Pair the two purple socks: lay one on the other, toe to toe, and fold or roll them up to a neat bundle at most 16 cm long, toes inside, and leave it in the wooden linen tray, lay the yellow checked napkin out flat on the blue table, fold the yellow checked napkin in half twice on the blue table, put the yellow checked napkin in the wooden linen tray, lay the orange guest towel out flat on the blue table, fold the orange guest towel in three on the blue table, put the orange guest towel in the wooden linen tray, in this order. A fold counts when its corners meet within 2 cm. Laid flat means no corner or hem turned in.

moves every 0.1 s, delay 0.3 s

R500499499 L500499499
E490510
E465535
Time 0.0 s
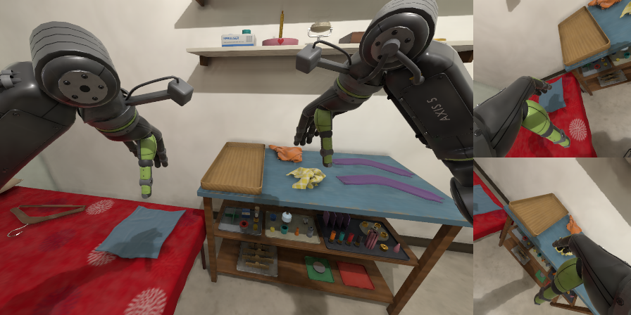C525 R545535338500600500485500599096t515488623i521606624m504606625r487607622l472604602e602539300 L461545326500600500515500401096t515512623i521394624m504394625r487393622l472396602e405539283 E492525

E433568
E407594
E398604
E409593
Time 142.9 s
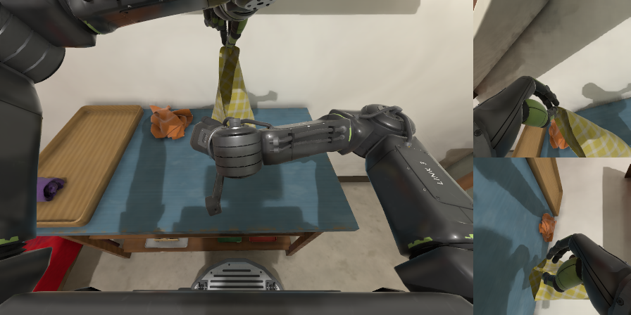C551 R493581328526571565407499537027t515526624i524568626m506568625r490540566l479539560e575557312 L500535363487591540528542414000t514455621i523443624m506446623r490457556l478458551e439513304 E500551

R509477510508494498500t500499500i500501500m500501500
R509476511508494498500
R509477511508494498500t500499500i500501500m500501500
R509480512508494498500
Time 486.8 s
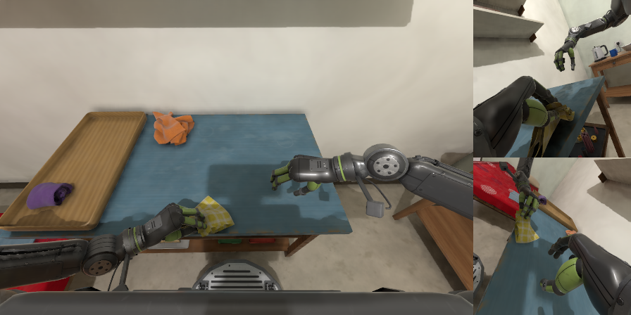C551 R539607308471595507407470522051t515514624i524580625m506580625r490540566l478539559e634566255 L479622287570568521449569449000t513464625i524450625m505447626r490457556l478459551e373566247 E500551

hold
Le501505492
Le501506490
Le501506490
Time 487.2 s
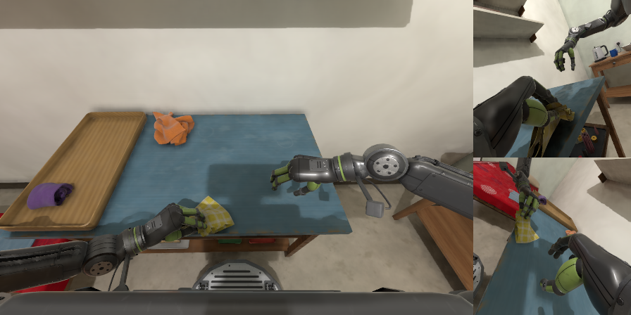C551 R539607308471595507407470522051t515514624i524580625m506580625r490540566l478539559e634566255 L479622287570568522449569449000t513464625i524450625m505447626r490457556l478459551e373568244 E500551

hold
Le501506491
Ri500499500
R505498501500501500500 L502495505497501503500e500502495
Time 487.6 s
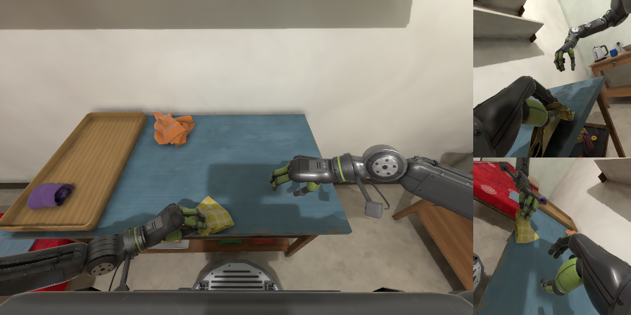C551 R539608308471596507407470522051t515514624i524580625m506580625r490540566l478539559e634566255 L479622287570568521449569449000t513464625i524450625m505447626r490457556l478459551e373570240 E500551

R511497503500503501500 L504488512494502507500
R510498503500503501500 L504485515492502509500
R505499501 L504486515492502508500
L503488514493502507500
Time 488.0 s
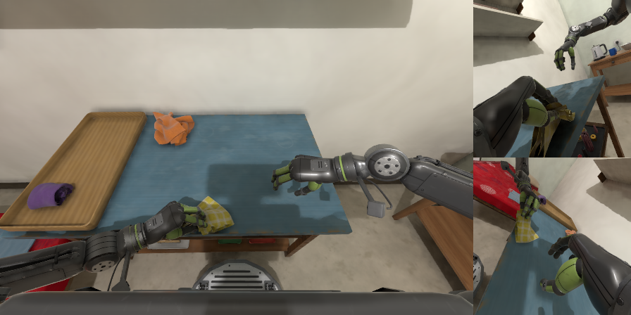C551 R542607309471595508408470524050t515514624i524579625m506580625r490540566l478539559e635564254 L480620290566574516443562446000t513464625i524450625m505447626r490457556l478459551e374571238 E500551

L503488513494502507500
L502489513494502507500i497511496
L503488513494502507500
L503486514493502508500
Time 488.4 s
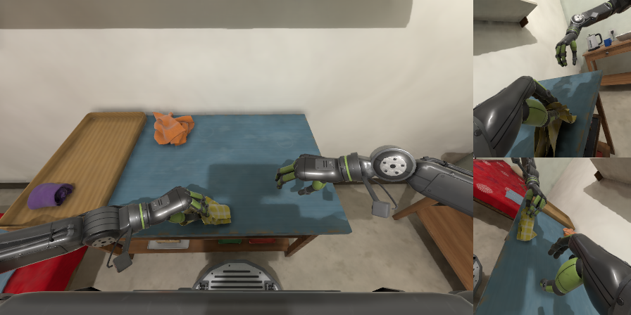C551 R543607309471595508408470525050t515514624i524579625m506580625r490540566l478539559e636563252 L481615295558581507436551442000t513464625i524450625m505447626r490457556l478459551e373567246 E500551

L502485515492502509500m501512494
L501485516490501507500t504474490e505493522
L500484516489500504500
L499484516488500502500i496510496
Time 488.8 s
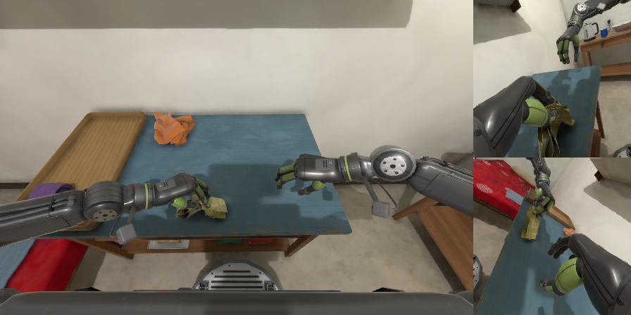C551 R543607309471595508408470525050t515514624i524579625m506580625r490540566l478539559e635563252 L482610301548587496429536439000t513464625i525451625m505447626r490457556l478459551e375564256 E500551

L499484516488499501500t503473490
L499484516488499502500
L499484515488499502500m497512494
L498485515488499502500i496511496
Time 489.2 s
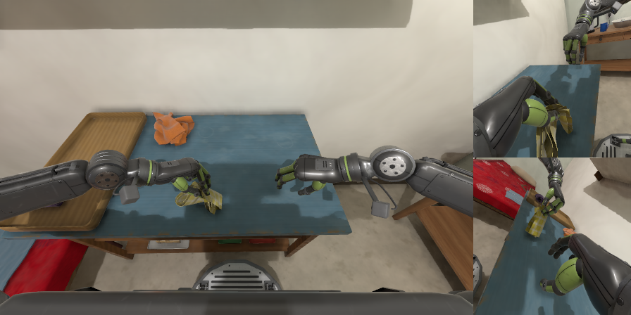C551 R543607309471595508408470525050t515514624i524579625m506580625r490540566l478539559e635564252 L482603308545587479428520433000t514464626i524451625m508448626r490457556l478459551e377562263 E500551

L498486514488499502500
L498488512488499502500
L497489510488499502500
L497491508488499502500
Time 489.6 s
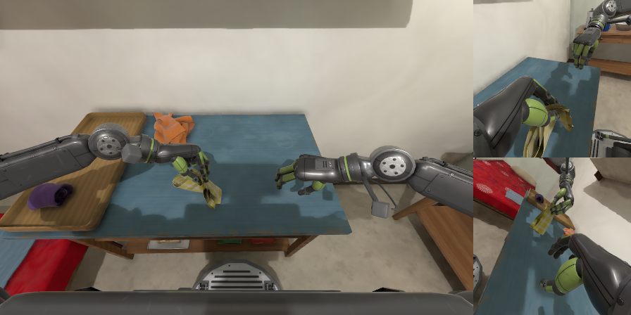C551 R543607309471595508408470525050t515514624i524579625m506580625r490540566l478539559e635564252 L481597314543583463429506430000t514464626i525451625m508447627r490457556l478459551e380561271 E500551

L496493505489499501500
L493495501494498501500
L489496499499496501500
L482496498501494500500
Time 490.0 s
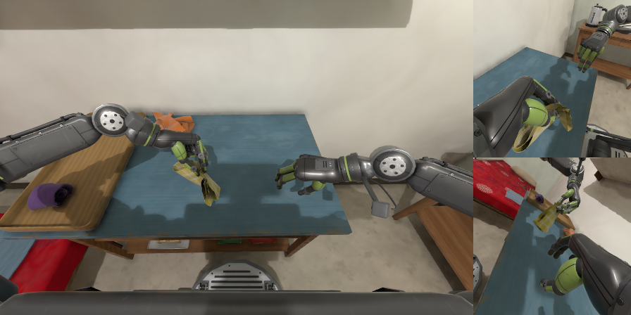C551 R542607309471595508408470525050t515514624i524579625m506580625r490540566l478539559e635564252 L480594316542577451430493429000t514464626i525451625m508447627r490457556l478459551e383561276 E500551

L476496498501494500500
L471497499501494500500
L467497500501495500500
L463497499501495500500m497513493
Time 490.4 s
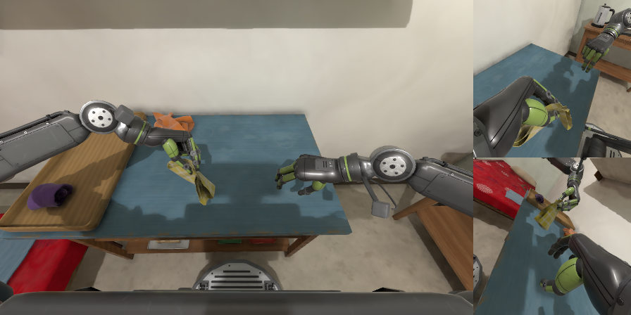C551 R543607309470595508408469525050t515514624i524579625m506580625r490540566l478539559e635564252 L471592316545577455436492423000t514464626i525451625m508447627r490457556l478459551e379559269 E500551

L460498498501495500500
L458498498501495500500t504473490
L457498499501494501500
L458498499501494501500
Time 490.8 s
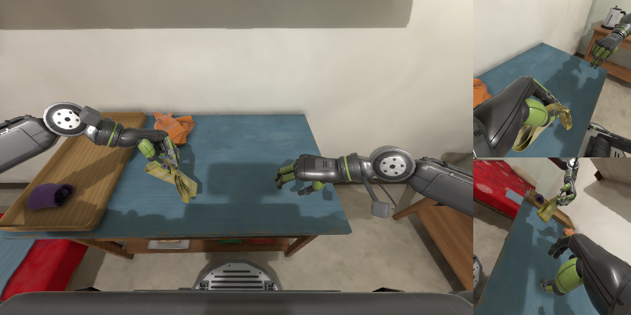C551 R543607309470595508408469525050t515514624i524579625m506580625r490540566l478539559e636564252 L455592316549578460443494418000t512464626i525451625m504447627r490457556l478459551e374556256 E500551

L459498499501495500500
L461499499500495500500
L463500499500495501500
L466500498501495502500
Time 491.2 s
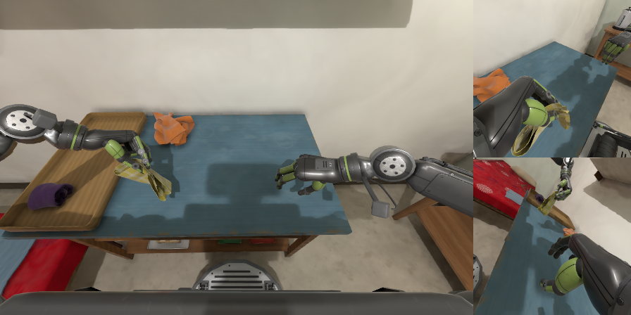C551 R543607309471595508408470525050t515514624i524579625m506580625r490540566l478539559e636564252 L439591316551578465449495414000t512464626i525451625m503448626r490457556l478459551e371551244 E500551

L467499496502496503500
L466499493502497503500e500495481
L465500490502497503500
L465500486502497503500
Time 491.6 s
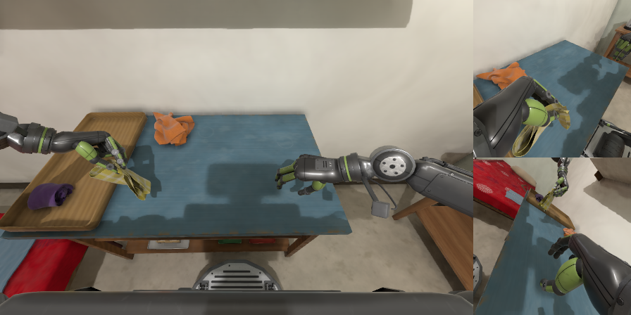C551 R543607309471595508408470525050t515514624i524579625m506580625r490540566l478539559e636563252 L422591315552580470456495410000t512464626i525451625m503448627r490457556l478459551e371547236 E500551

L464499484503497504500e501493476
L464500483502497504500
L465499482502497503500
L466500480502497503500
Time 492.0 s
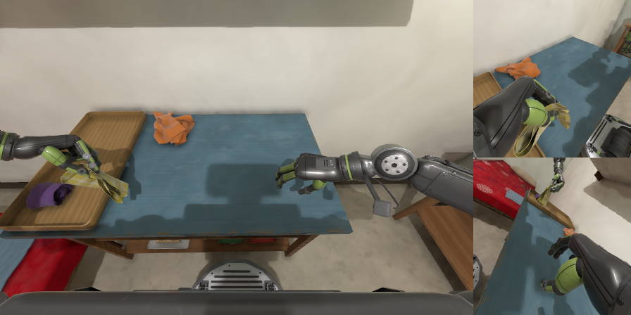C551 R543606309471595508408470524050t515514624i524579625m506580625r490540566l478539559e636563253 L408591310549583475460496408000t512464626i525451625m503448627r490457556l478459551e371544227 E500551

L468499480502497503500
L469499481502497504500
L471500482502497504500
L474500484502496503500
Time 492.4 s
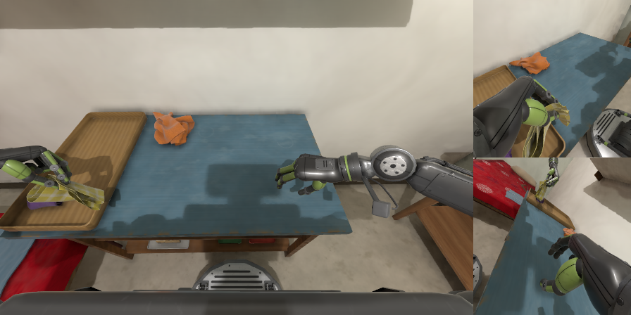C551 R543607309471595508408470524050t515514624i524579625m506580625r490540566l478539559e636563253 L393592302547586480465498406000t512464626i525451625m503448627r490457556l478459551e373541217 E500551

L477500485502496503500
L480499487502497503500
L485499490502497503500
L492499495
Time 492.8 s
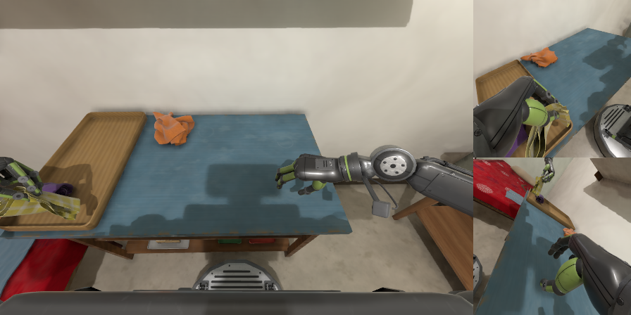C551 R543607309471595508408470524050t515514624i524579625m506580625r490540566l478539559e636563253 L380592294543589486471500404000t512464626i525451625m503448627r490457556l478459551e375540210 E500551

L498499499
hold
hold
hold
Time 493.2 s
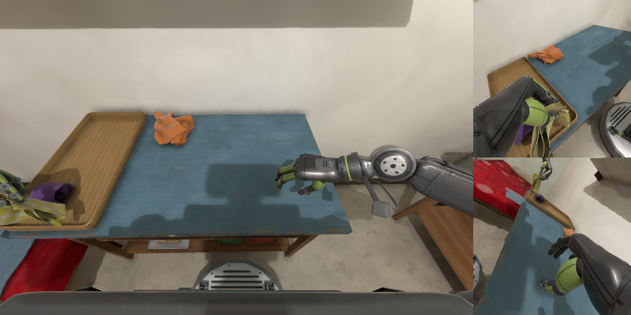C551 R543607309471595508408470524050t515514624i524579625m506580625r490540566l478539559e636563253 L376592292541590489473500404000t512464626i525451625m503448627r490457556l478459551e376539208 E500551

hold
R501500501 L501499501
R501500502
L501499501
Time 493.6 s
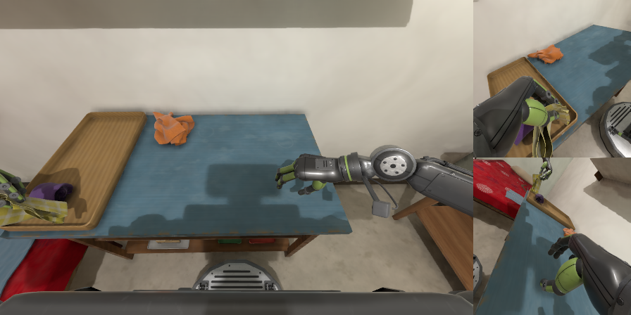C551 R543607309471595508408470524050t515514624i524579625m506580625r490540566l478539559e636563253 L376592292541590489473500404000t512464626i525451625m503448627r490457556l478459551e376539208 E500551

L501499501
hold
hold
hold
hold
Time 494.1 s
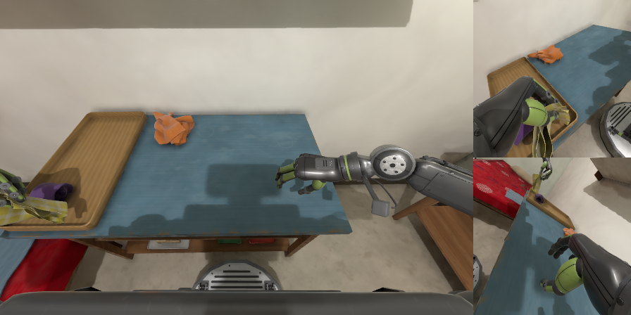C551 R543607309471595508408470524050t515514624i524579625m506580625r490540566l478539559e636564253 L376592293541590488473500404000t512464626i525451625m503448627r490457556l478459551e376539208 E500551

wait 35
L502499500 B500501500
L504499500 B500502500
L505499500 B500504500
L505499500 B500505500
L506499501 B500506500
L507500501 B500508500
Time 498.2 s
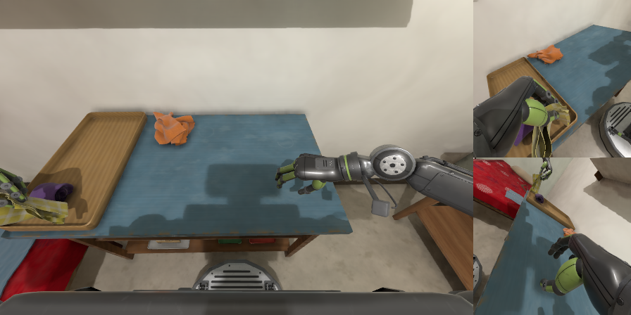C551 R543607309471595508408469524050t515514624i524579625m506580625r490540566l478539559e635564253 L377592293541590488472500404000t512464626i525451625m503448627r490457556l478459551e376539208 E500551

L509499500 B500509500
L510500500 B500509500
L511499500 B500510500
L512499500 B500512500
